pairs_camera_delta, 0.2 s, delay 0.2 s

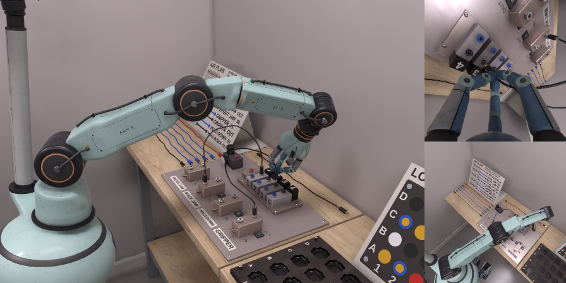R 201 81 1290, -37 66 66, -59 -71 38, 3, tips 0 -8 146, 9 5 147, -9 4 147. Camera 755, -2 -90 -44

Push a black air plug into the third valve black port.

position x=+0 y=+5 z=+1 grip=-3 thumb thumb_x=+0 thumb_y=+1 thumb_z=+0 index index_x=-2 index_y=-1 index_z=-1 middle middle_x=+2 middle_y=+0 middle_z=+0
